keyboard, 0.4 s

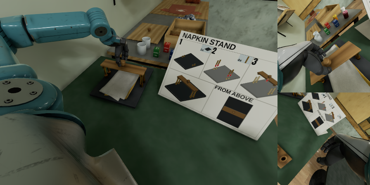R 434 315 -27, 0 100 0, 19 0 98, 30, tips 15 25 124, 21 69 126, 4 70 125. L -79 347 549, 3 100 -3, -33 -2 -94, 45, tips 15 -17 124, 21 -77 126, 4 -77 125. Base. Head 51 46. Camera 482, 0 72 70, 100 0 0

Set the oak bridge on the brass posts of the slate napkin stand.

L> a6 r52 s18 x1
